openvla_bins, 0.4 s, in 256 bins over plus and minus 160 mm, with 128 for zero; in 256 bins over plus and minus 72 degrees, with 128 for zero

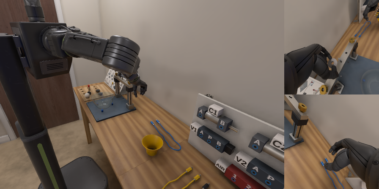R -18 -1 859, -2 90 44, 68 -31 66, 35, tips 13 16 104, 20 63 105, 5 63 105, -8 34 55, -18 33 50. L -172 -189 1102, -9 97 22, -99 -8 -8, 14, tips 14 -20 91, 14 -56 92, 5 -37 56, -8 -35 49, -18 -34 45. Base. Camera 590, 2 -90 -44

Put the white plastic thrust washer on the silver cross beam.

128 128 128 128 128 128 110 128 128 128 128 128 128 128 128 128 128 128 128 128 128 128 136 143 126 128 128 129 0 128 127 127 129 129 127 128 128 128 128 128 128 128 128 128 128 128 128
